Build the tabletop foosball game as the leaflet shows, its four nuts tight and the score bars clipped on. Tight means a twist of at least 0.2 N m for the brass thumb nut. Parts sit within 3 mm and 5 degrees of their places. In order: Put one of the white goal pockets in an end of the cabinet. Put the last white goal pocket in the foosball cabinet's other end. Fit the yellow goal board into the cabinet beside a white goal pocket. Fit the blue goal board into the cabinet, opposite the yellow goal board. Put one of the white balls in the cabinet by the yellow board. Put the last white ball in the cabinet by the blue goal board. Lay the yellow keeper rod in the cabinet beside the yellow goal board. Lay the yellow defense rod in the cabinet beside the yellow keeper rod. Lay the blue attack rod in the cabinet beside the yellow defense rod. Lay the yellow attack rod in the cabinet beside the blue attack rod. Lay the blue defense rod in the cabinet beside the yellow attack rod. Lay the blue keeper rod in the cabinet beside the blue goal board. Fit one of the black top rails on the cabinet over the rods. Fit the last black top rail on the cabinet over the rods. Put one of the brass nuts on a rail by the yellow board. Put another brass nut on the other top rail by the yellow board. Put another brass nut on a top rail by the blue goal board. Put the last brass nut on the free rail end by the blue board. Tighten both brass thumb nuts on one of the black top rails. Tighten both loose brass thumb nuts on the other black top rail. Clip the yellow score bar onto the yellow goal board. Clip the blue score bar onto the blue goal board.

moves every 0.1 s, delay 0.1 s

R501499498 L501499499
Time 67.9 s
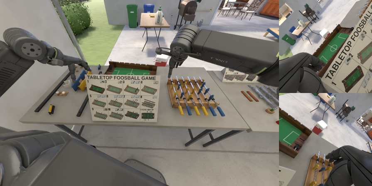C548 R541573353500600500537500593081t513490603i518589604m503589605r489590602l476588586e589532279 L429573345500600500463500407081t513510603i518411604m503410605r489410602l476412586e377561270

hold
Li501500500r500509501l500502501
Lm501500500r500536496l502520506
L500499498i502500500m502500500r502554473l505545497
Lr502544457l506552473
Lr502521462l504533460
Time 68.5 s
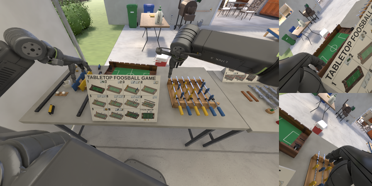C548 R541573353500600500537500593081t513490603i518589604m503589605r489590602l476588586e589532279 L429573345500600500463500407081t513510603i519411604m504410605r489446597l478434591e377561270

hold
Ll500500488
Lr500500498l501500498
Lr500499496l500500498 B502501501
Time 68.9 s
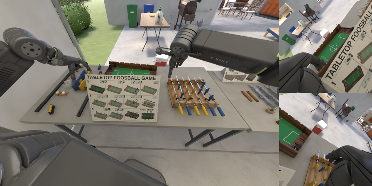C548 R541573353500600500537500593081t513490603i518589604m503589605r489590602l476588586e589531279 L428573345500600500463500407081t513511603i520411604m505410605r491467559l482467552e377561270

Lr500499497 B508503505
R500500500 B517505510
B526508515
B534511519
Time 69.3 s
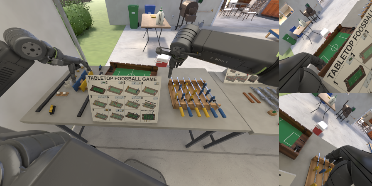C548 R541572354500600500537500593081t513490603i518589604m503589605r489590602l476588586e589532280 L428572345500600500463500407081t513511603i520411604m505410605r492466556l482467551e377561272

B541514523
B548516527
B553518530
B556519532
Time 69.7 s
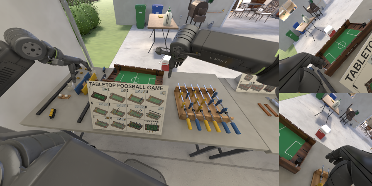C548 R541573354500600500537500593081t513490603i518589604m503589605r489590602l476588586e588532283 L428573345500600500463500407081t513511603i520411604m505410605r492466556l482467550e377561273

B559520534
B561521535
B561521535
B560521534
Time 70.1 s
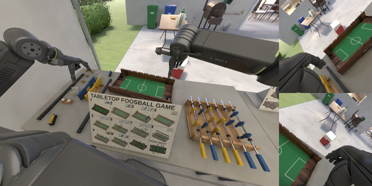C548 R541573353500600500537500593081t513490603i518589604m503589605r489590602l476588586e588532279 L428573345500600500463500407081t513511603i520411604m505410605r492466556l482467550e377561271

B558520533
B554518531
B549516528
B543515524
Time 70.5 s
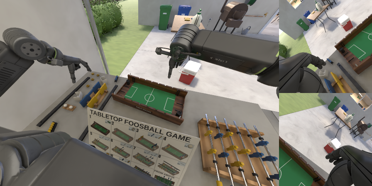C548 R541573353500600499537500593081t513490603i518589604m503589605r489590602l476588586e588531278 L428573344500600500463500407081t513511603i520411604m505410605r492466556l482467550e377561269

B536512520
B528509516
B520506512
B512504507
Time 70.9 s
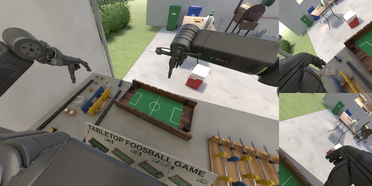C548 R541573353500600499537500593081t513490603i518589604m503589605r489590602l476588586e589531279 L428573344500600499463500407081t513511603i520411604m505410605r492466556l482467550e377561270

hold
hold
hold
hold
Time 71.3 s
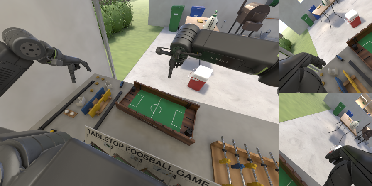C548 R541573353500600500537500593081t513490603i518589604m503589605r489590602l476588586e589531278 L428573344500600500463500407081t513511603i520411604m505410605r492466556l482467550e377561270

hold
hold
L501499499
L502500499
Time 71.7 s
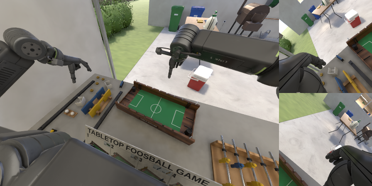C548 R541573353500600500537500593081t513490603i518589604m503589605r489590602l476588586e588532279 L428573345500600500463500407081t513511603i520411604m505410605r492466556l482467550e377561270

L505502501500501499500
L508504504500501498500e502502507
L511506507500502497500e503504510
L514508509500502497500e504505513
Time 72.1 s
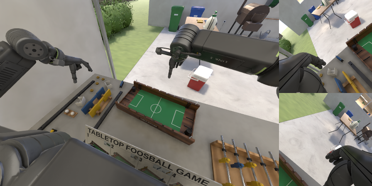C548 R541573353500600500537500593081t513490603i518589604m503589605r489590602l476588586e588532279 L430573345501600499462500407081t513511603i520411604m505410605r492466556l482467550e378561271

L516509510499502497500e503504513
L519511511499502497500e505503517
L522512512499503497500e506502519
L523513514500503497500e507501520
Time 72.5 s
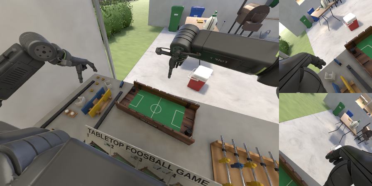C548 R541573353500600500537500593081t513490603i518589604m503589605r489590602l476588586e588532279 L435577349504600498460500408081t513511603i520411604m505410605r492466556l482467550e379562276

L524513515500503498500e506498519
L523514515e507496520
L522514515501502499500e507493519
L520515516501502500500e506491517
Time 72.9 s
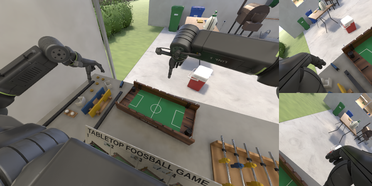C548 R541573353500600500537500593081t513490603i518589604m503589605r489590602l476588586e588532279 L442581354507600497457500410081t513511603i520411604m505410605r492466556l482467550e381562282

L516515516501501501500e506488516
L510515516502500503500e506485515
Re500503500 L503516516502498504500e504484511
Re499504501 L496516516502496505500e503483508
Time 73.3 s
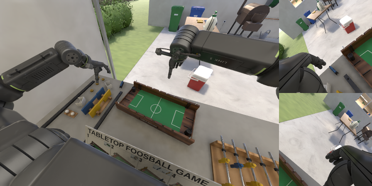C548 R541574353500600500537500593081t513490603i518589604m503589605r489590602l476588586e588532279 L447586359506600497456500410081t513511603i520411604m505410605r492466556l482467550e383559287

L488515516503495505500e502481504
L479515515503493505500e499480500
L470516513503492505500e497481495
L462516510503490505500e496483491
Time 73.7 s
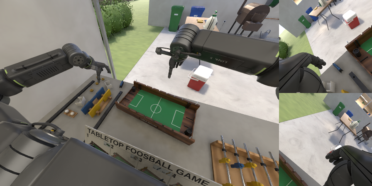C548 R541573353500600500537500593081t513490603i518589604m503589605r489590602l476588586e588532279 L445592365500600500460500408081t513511603i520411604m505410605r492466556l482467550e384552289

L455516508503489505500e494486486
L450517504502488505500e494491485
L447518501502487504500e493493482
L445519497501487503500e493496481
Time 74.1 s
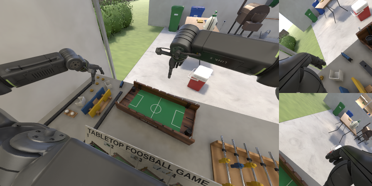C548 R541573353500600500537500593081t513490603i518589604m503589605r489590602l476588586e589532279 L431597369495600503471501404081t513511603i520411604m505410605r492466556l482467550e382546285

L445521493501487502500e492498478
L446522489500487501500e492501477
L449524486500487500500e492506477
L454526484500487498500e493509479
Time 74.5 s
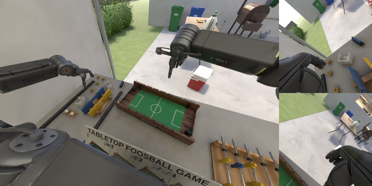C548 R541573353500600500537500593081t513490603i518589604m503589605r489590602l476588586e589532279 L413604368492600503485502401081t513511603i520411604m505410605r492466556l482467550e380545278

L459527483500488498500e494511481
L465527482499490497500e495512483
L471526481499491497500e496512485
L476524482499492497500e496513485
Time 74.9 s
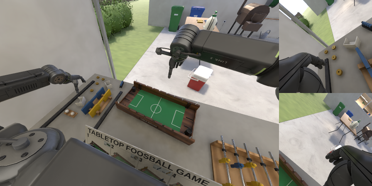C548 R541573353500600500537500593081t513490603i518589604m503589605r489590602l476588586e589532279 L399613364494600502499502400081t513511603i520411604m505410605r492466556l482467550e377548271

L482523483499494497500e497511487
L486520486499495497500e498510492
L490517488499496497500e498508493
L493512491e498507495
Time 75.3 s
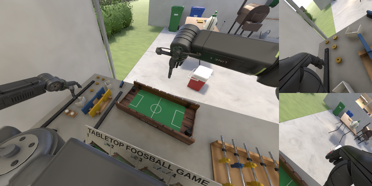C548 R541573353500600500537500593081t513490603i518589604m503589605r489590602l476588586e589532279 L392620359498600500507501400081t513511603i520411604m505410605r492466556l482467550e376551266

L496507494500498499500
L498503496
hold
hold
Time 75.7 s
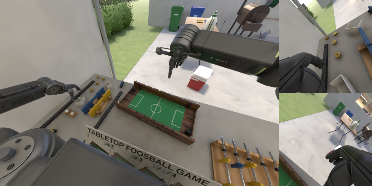C548 R541573353500600500537500593081t513490603i518589604m503589605r489590602l476588586e589532279 L390624357500600500509500400081t513511603i520411604m505410605r492466556l482467550e376553265

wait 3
L501498498
hold
L501498498
hold
hold
R512502490502499499500e511491490 L501498498t500495501i500506501m500505500
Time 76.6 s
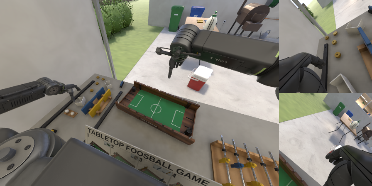C548 R541573353500600500537500593081t513490603i518589604m503589605r489590602l476588586e589532279 L390624356500600500509500400081t513511603i520411604m505410605r492466556l482467550e376553264

R524505480504497499500e524482477
R542510465506495498500 Lm500505500
R553514452507493498500 Lt500495501i500502500m500501500
R560517445508493498500 L501498498t500489502i500505501m500504501r500500498l500500498
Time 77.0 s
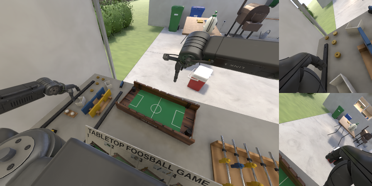C548 R550575347502600505534495594081t513490603i518589604m503589605r489590602l476588586e596528273 L391624356500600500509500400077t513506604i520417605m505416605r492466556l482467550e376553264

R563519442508492498500 Lt500499500i501500500m500502500r500500499l500500499
R564521441509492497500 Li500499500m500501500
R565522441509492497500 L500499499r500500501
R566522440509492498500
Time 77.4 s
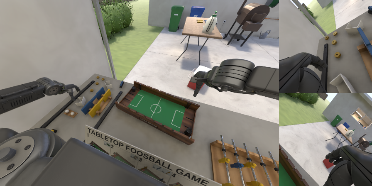C548 R569582329504599515525484596081t513490603i518589604m503589605r489590602l476588586e615533251 L390624356500600500509500400072t513503605i520418606m505418605r492467555l482467549e376553264

R567521439509492498500
R566520439509492498500
R564519440509492498500
R563520441509492498500
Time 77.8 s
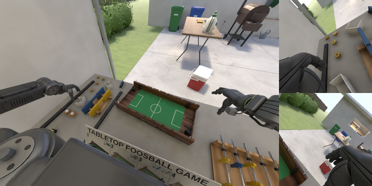C548 R590588311504596526515473595081t513490603i518589604m503589605r489590602l476588586e626546218 L390624356500600500509500400074t513504604i520418606m505417605r492467555l482467549e376553264

R561521443509493499500e473535402
R556520449508494499500
R548517457507495500500
R535512468505496500500
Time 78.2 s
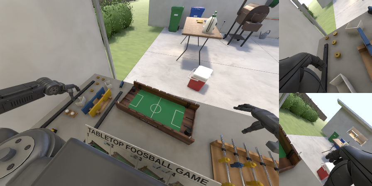C548 R609595294502593536507464593081t513490603i518589604m503589605r489590602l476588586e620557185 L390623356500600500509500400074t513504604i520418606m505417605r492467555l482467549e376553265

R526508477504497499500
R519505484
R513503489502499499500
hold
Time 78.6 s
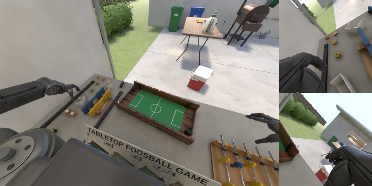C548 R618597286502592540504460592081t513490603i518589604m503589605r489590602l476588586e614559174 L390623356500600500509500400074t513504604i520418606m505417605r492467555l482467549e376553265

hold
hold
hold
hold
hold
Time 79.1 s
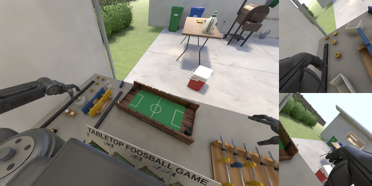C548 R619598285502591541504459591081t513490603i518589604m503589605r489590602l476588586e613557173 L390623356500600500509500400074t513504604i520418606m505417605r492467555l482467549e376553265

hold
hold
L499500500
hold
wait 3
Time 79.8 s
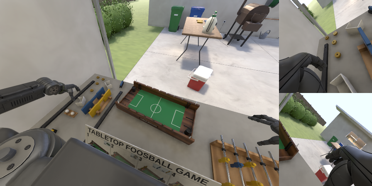C548 R619598285502591541503459591081t513490603i518589604m503589605r489590602l476588586e613556173 L390624357500600500509500400074t513504604i520418606m505417605r492467555l482467549e376553265

L501510499
L501521499
L501532500
L500535500
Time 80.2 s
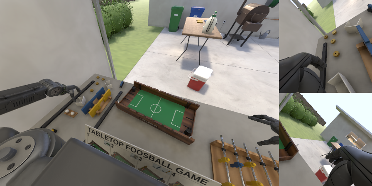C548 R619598285502591541503459591081t513490603i518589604m503589605r489590602l476588586e613555173 L390627357500600500510500400074t513504604i520418606m505417605r492467555l482467549e376553266

L500532499
L500526499
L500516498
L500508499
